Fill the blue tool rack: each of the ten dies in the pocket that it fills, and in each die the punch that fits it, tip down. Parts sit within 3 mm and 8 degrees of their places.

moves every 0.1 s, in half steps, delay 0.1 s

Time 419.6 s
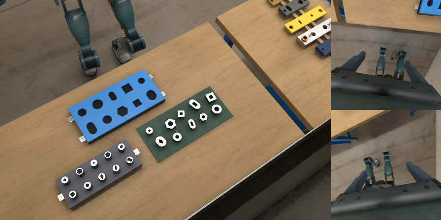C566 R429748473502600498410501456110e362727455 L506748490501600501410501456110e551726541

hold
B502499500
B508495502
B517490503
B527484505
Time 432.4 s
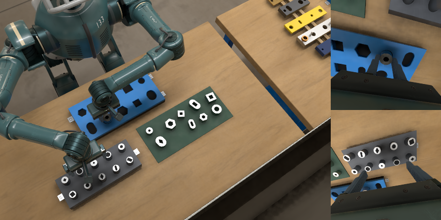C566 R453781319502600499416501445110e382736344 L461801371501600501416501446034e521738416

L500506500
hold
L500504500
L500504500
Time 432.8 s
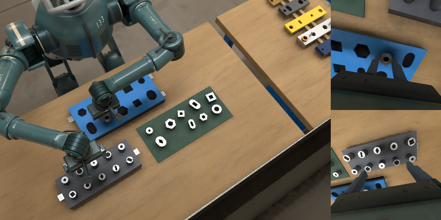C566 R453781319502600499416501445110e382736344 L461802371501600501416501446034e521739416

L500504500
L500502500
L502504501
L502504501
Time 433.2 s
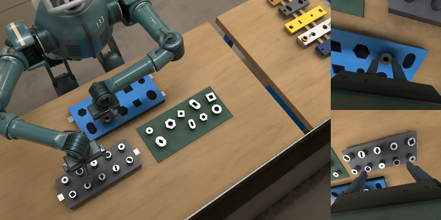C566 R453781319502600499416501445110e382736344 L461803371501600501416501446034e521739416

L502504501
L502504501
L500500500500500500500
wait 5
L502500501500500500515
R498500499
R496500495 L502498501
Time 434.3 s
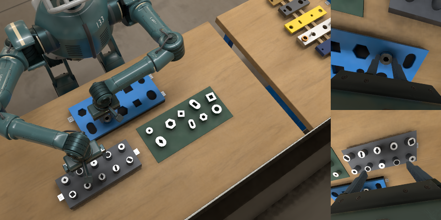C566 R453781319502600499416501445110e382736344 L461803371501600500416501446034e522739416

R492500490 L502492501
R489502488 L503480499
R487502487 L512464496
R484502485 L525458490
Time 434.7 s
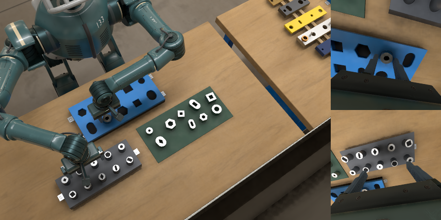C566 R452781317502600499416501445110e381737344 L461800371501600500416501446047e522739417

R483504482 L548470481500496500500
R483504482 L568486472500492500500
R485502483 L579498469500490500500
R485502483 L581502469500488500500
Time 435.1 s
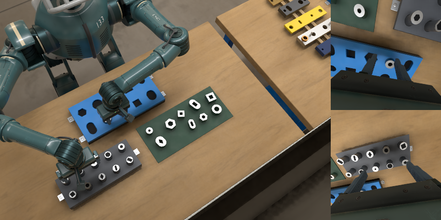C566 R448782313503600499416502445110e379737344 L472795366501600500418501442049e526737420

R483502482 L580502468500488500500
R483502482 L580502468501490498500
R482502484 L580502468501490498500
R482504484 L583500467500490500500
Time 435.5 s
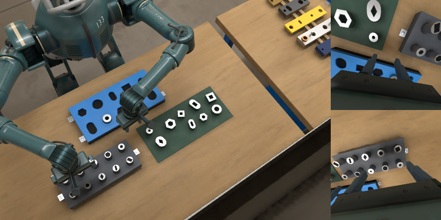C566 R445782309503600499416501445110e378738344 L489795360501600501423501436049e531739423

R485504483 L581500466500490500500
R485504483 L580500468498490499500
R485502483 L576510470498490499500
R485502483 L569524473500492500500
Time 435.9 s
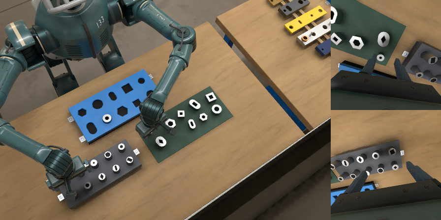C566 R441783306503600499416502445110e376739344 L506796353501600501428501431049e533741424

R485502483 L543544480500494500500
R485502486 L517554492
R489500491 L501546498
R494500494 L500528500
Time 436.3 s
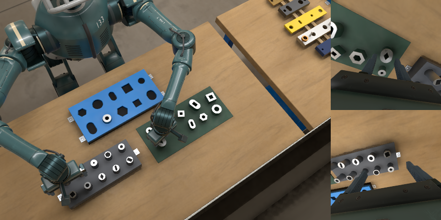C566 R438783303503600499416502445110e375739344 L514805350500600501431501428049e533746423

L500514500
hold
L500500500
hold
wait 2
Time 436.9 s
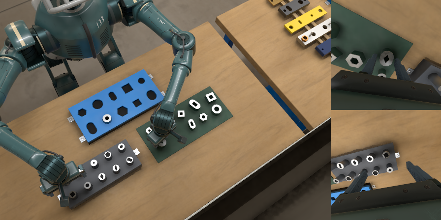C566 R438783302502600499416501445110e375739344 L514807350500600501431501428049e533748423

L500500500500500500460
L500500500500500500460
L500500500500500500460
L500500500500500500460
hold
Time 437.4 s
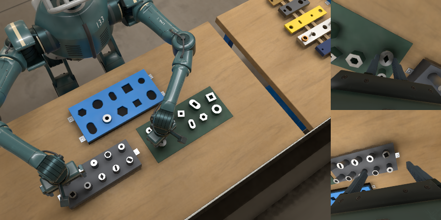C566 R438783302502600499416501445110e375739344 L514807349500600501431501428036e533748423

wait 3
L500490500
L500478500
L498456499
L497442505500502500500e497464505
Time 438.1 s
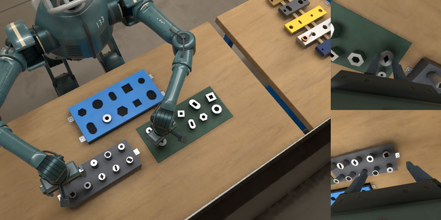C566 R438783302502600499416501445110e375739344 L514805350501600501431501428036e533747423

L493442529500506500500
L490454557500508500500
L487474577500510500500
L484490585500510500500
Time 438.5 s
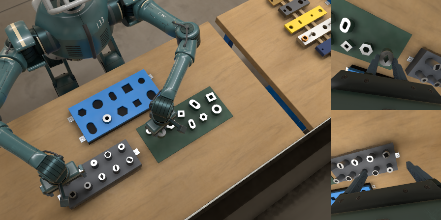C566 R438783302502600499416501445110e375740344 L513794357501600500427501431036e537740428

L483498586502510501500
L482498588502512501500
L482500588503512499500
L482500588501510498500
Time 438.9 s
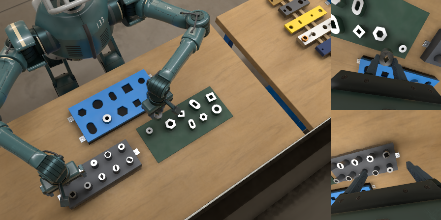C566 R438783302502600499416501445110e375740344 L509794376501600500422501438036e546738441

L482498588500510500500
L482500588502510501500e526496557
L484514573502508501500
L489526555502506501500
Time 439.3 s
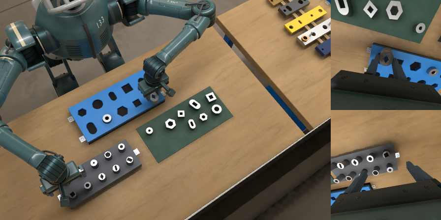C566 R438783302502600499416501445110e375740344 L505794394502600501418502443036e552738453

L495530530
L499522509
L500512500
L498504499
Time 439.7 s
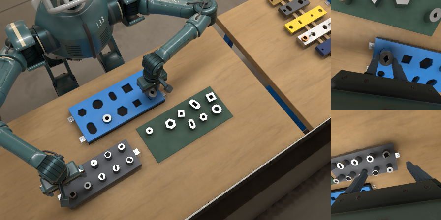C566 R438783302502600499416501445110e375739344 L504800399501600501417502445036e554741457

hold
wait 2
L501500503
L500502504500502500500
L498502506
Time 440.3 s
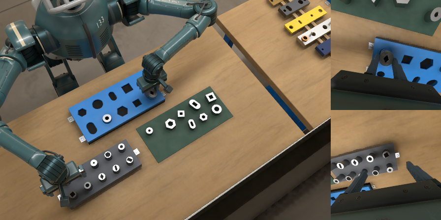C566 R438783302502600499416501445110e375739344 L504800400501600501417502445036e554741457

L498504503
L499504502
L500506500
L502504501
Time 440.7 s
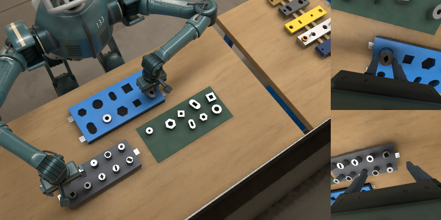C566 R438783302502600499416501445110e375739344 L504801400501600501416502445036e554741457

L502504501
L500504500
L500506500
L500506500
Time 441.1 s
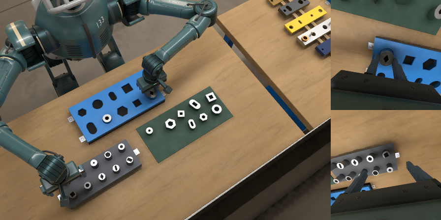C566 R438783302502600499416501445110e375739344 L504802400501600501416502445036e554742457

L499504502
L499504502
hold
L502502501
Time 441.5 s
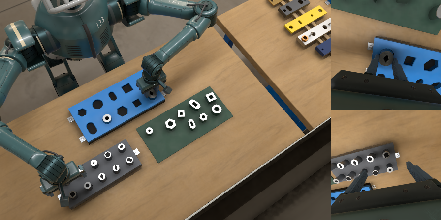C566 R438783302502600499416501445110e375739344 L504803400501600501416501445036e555742457

hold
hold
L500498500
hold
L500498500500500500500
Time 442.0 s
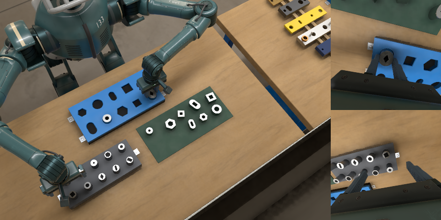C566 R438783302502600499416501445110e375739344 L504803400501600501416501445036e555743457

hold
L500500500500500500515
L500500500500500500509
hold
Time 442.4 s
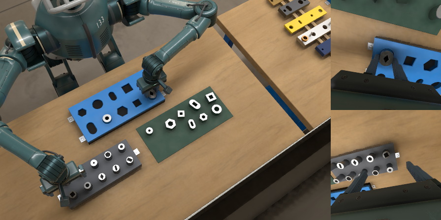C566 R438783302502600499416501445110e375739344 L504803400501600501416501445042e555743457

hold
L500498500
L500490500
L499478497
L500464486
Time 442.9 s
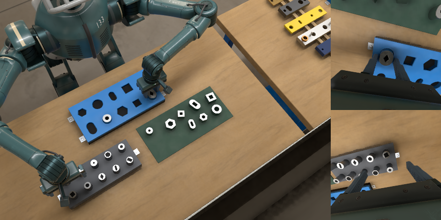C566 R438783302502600499416501445110e375739344 L504803400501600501416501445045e555742457

L498460466
L498474440
L497492420
L498500411
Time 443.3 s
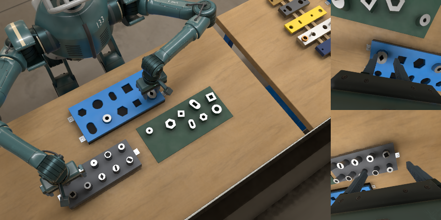C566 R438783302502600499416501445110e375739344 L504796393501600501416501445045e552739452

L498502411
L498500411498500499500e460496436
L496504412
L499514416
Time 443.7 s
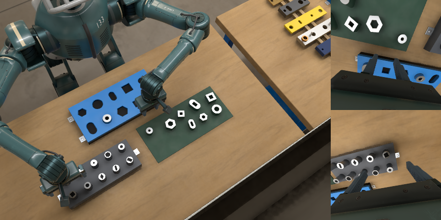C566 R438783302502600499416501445110e375739344 L503796375501600502416501445045e545740438

L499530431
L500548460
L500554486
L501544498
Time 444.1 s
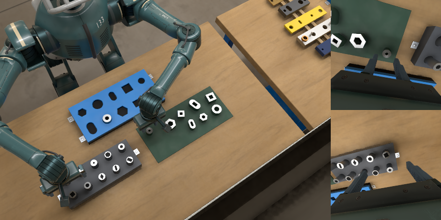C566 R438783302502600499416501445110e375739344 L503801361501600501416501445045e538743428

L500526500
hold
hold
L502500501
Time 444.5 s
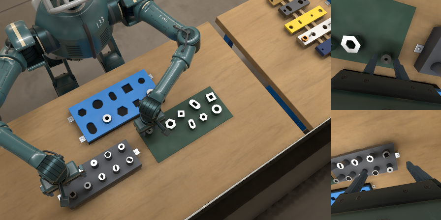C566 R438783302502600499416501445110e375739344 L503808361501600501416501445045e538746428

hold
hold
L500500500500500500460
L500500500500500500460
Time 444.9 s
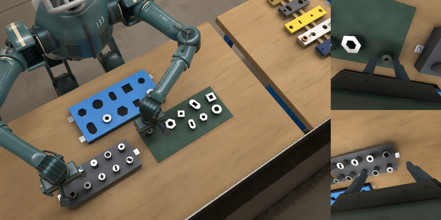C566 R438783302502600499416501445110e375739344 L503808361501600501416501445045e538746428

L500500500500500500460
hold
hold
hold
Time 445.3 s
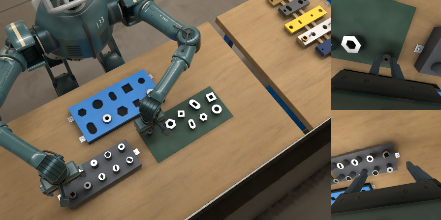C566 R438783302502600499416501445110e375739344 L503808361501600501416501445027e538746428

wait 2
L500492500
L500480500
L500458500
L498444503
L496442526
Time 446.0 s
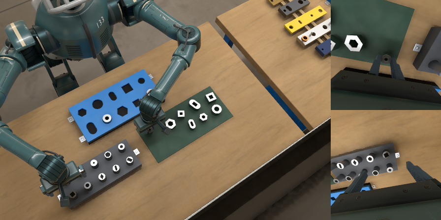C566 R438783302502600499416501445110e375739344 L503804361501600501416501445027e538744428

L492452550
L488470571
L484488580e531484548
L485500583
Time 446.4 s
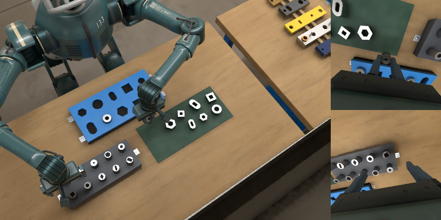C566 R438783302502600499416501445110e375739344 L501794370501600500416501445027e542739435

L485502583
L486500586
L486500586
L485500587
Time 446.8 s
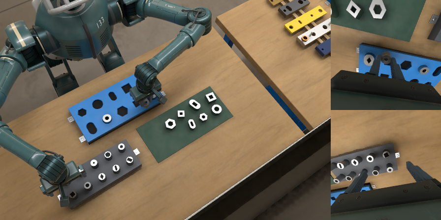C566 R438783302502600499416501445110e375740344 L498794387501600500416501445027e548738445

L483500586e520492546
L484500585
L486504581
L489516566
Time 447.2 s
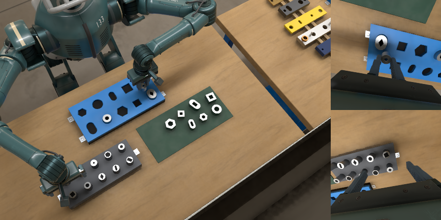C566 R438783302502600499416501445110e375739344 L495794406501600500416501445027e553737455

L490528548
L496530526
L499524509
L500512500
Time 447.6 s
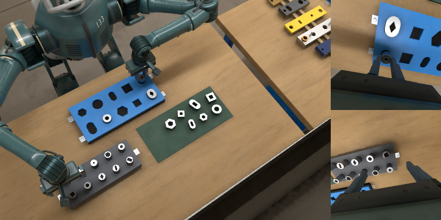C566 R438783302502600499416501445110e375739344 L493799416501600500416501445027e555739461

hold
hold
L500500500
L500502500
hold
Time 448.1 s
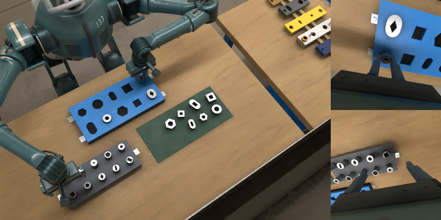C566 R438783302502600499416501445110e375739344 L493800416501600501416501445027e555740460

L499502502
L499504502
L500506500
L500504500
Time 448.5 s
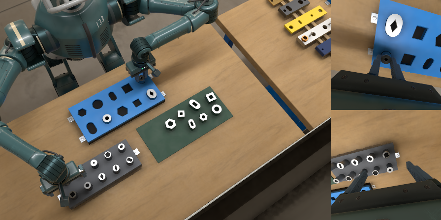C566 R438783302502600499416501445110e375739344 L493801417501600501416501445027e555741460

L500504500
L500504500
L500506500
L500504500
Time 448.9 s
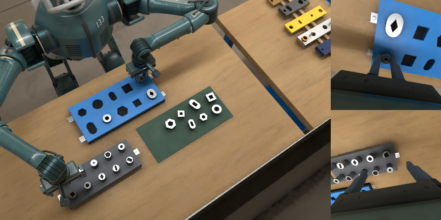C566 R438783302502600499416501445110e375739344 L493802417501600501416501445027e555741460

L500504500
L500504500
L500504500
L500504500
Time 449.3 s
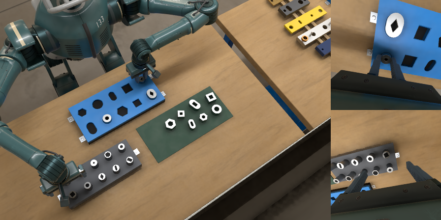C566 R438783302502600499416501445110e375739344 L493803417501600501416501445027e555742460

hold
hold
hold
L500500500500500500526
hold
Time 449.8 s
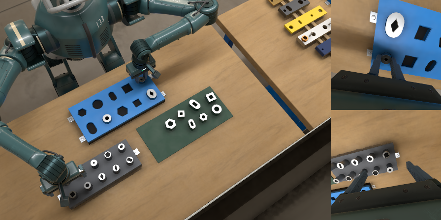C566 R438783302502600499416501445110e375739344 L493804417501600501416501445027e556742460

hold
hold
hold
hold
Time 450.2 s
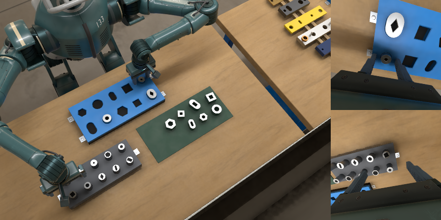C566 R438783302502600499416501445110e375739344 L493804417501600501416501445053e556742460

L500496500e497490501
L500486500
L503472495
L509458487
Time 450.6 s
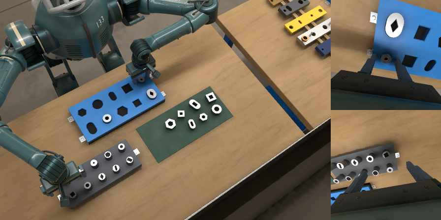C566 R438783302502600499416501445110e375739344 L493802417501600501416501445053e555741460

L519462470500504500500
L533478448502510501500
L543494433502514501500
L546500427500516500500
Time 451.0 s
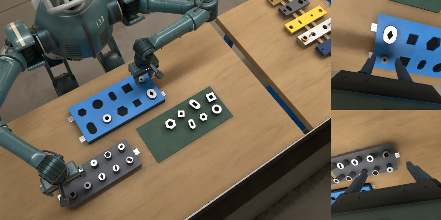C566 R438783302502600499416501445110e375739344 L497795410501600501414501448053e555739460

L546500427498516499500e492502476
L546500427498516499500
L547500426498516499500
L546502427500516500500
